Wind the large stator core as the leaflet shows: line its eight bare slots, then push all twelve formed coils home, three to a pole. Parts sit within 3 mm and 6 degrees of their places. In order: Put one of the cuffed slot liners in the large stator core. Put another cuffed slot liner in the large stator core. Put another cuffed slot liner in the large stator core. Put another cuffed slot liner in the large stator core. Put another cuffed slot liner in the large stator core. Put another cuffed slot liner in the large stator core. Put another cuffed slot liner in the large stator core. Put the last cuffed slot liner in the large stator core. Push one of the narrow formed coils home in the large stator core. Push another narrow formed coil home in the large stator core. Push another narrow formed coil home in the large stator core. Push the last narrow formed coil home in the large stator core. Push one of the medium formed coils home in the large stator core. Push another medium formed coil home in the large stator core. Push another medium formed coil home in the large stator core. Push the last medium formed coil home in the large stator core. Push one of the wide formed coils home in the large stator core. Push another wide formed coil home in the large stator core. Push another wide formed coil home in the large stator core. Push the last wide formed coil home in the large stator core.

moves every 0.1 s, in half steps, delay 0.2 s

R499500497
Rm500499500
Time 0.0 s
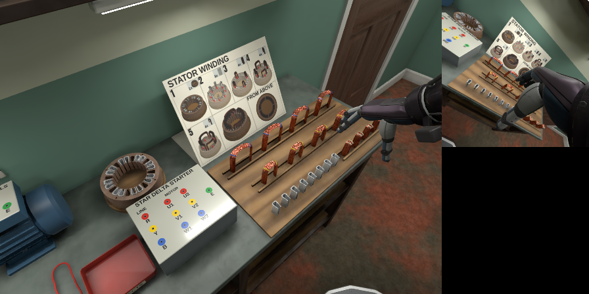C548 R567591334500600499446501584081t513490603i518589604m503590605r489590602l476588586e633525349

Ri498500500m500484499r500491501l500498501
Ri496500500m500463488r500464495l502480506
Ri496500500m501453468r502446473l505455497
Ri497500500m502464463r502456456l506448473
Rm502484473l504466460
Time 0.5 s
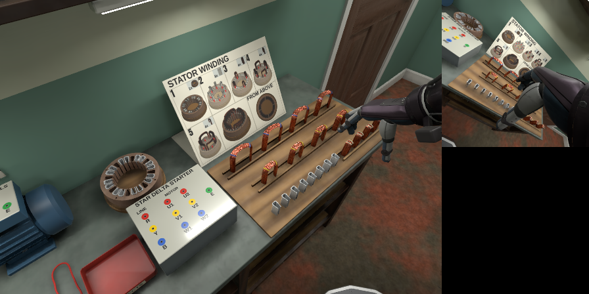C548 R567591334500600499446501584073t513490603i515589604m503562600r489566601l477576590e633525349

Rm501496488
Rm500498494l500500488
Rt500501500i500499500m500500496r500501495l500501495
R495510504t500504501i500496501m500500497r500501496e497498498
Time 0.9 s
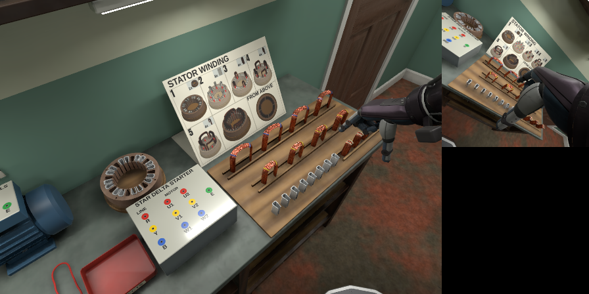C548 R567591334500600499446501584061t513489603i513589604m505537567r491533560l482532555e633525349

R488526512500498500500t500519504i500482504m500500497r500500497e489498496
R480546521500496500500t500508502i500492502m500500499r500500499e480496490
R475564529500496500500t500515502i500485502m500500498r500500498l501500499e469510498
R473574533500496500500t500497498i500503498m500500501r501500500l501500500
